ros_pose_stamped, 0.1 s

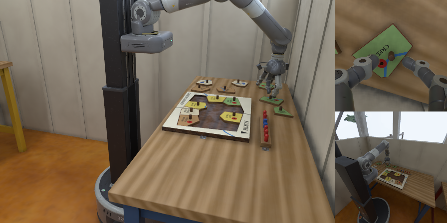R 719 125 52, -1 0 -100, -36 93 0, 40, tips 0 -33 175, 30 120 161, 0 30 178, -30 120 161. Base. Camera 586 -1352 517, -27 88 -39, 96 29 1
pose: {position: {x: 0.7187, y: 0.1251, z: 0.0523}, orientation: {x: 0.182, y: -0.983, z: -0.001, w: 0.003}}
gripper: {position: 0.0400}
thumb: {thumb_x: 0.0000, thumb_y: -0.0332, thumb_z: 0.1754}
index: {index_x: 0.0303, index_y: 0.1204, index_z: 0.1608}
middle: {middle_x: 0.0000, middle_y: 0.0301, middle_z: 0.1776}
ring: {ring_x: -0.0303, ring_y: 0.1203, ring_z: 0.1608}
base: {forward: 0.0000, left: 0.0000, turn_left: 0.000}

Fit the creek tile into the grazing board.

pose: {position: {x: 0.7187, y: 0.1256, z: 0.0447}, orientation: {x: 0.182, y: -0.983, z: -0.001, w: 0.002}}
gripper: {position: 0.0333}
thumb: {thumb_x: 0.0000, thumb_y: -0.0292, thumb_z: 0.1754}
index: {index_x: 0.0303, index_y: 0.1250, index_z: 0.1567}
middle: {middle_x: 0.0000, middle_y: 0.0262, middle_z: 0.1776}
ring: {ring_x: -0.0303, ring_y: 0.1250, ring_z: 0.1567}
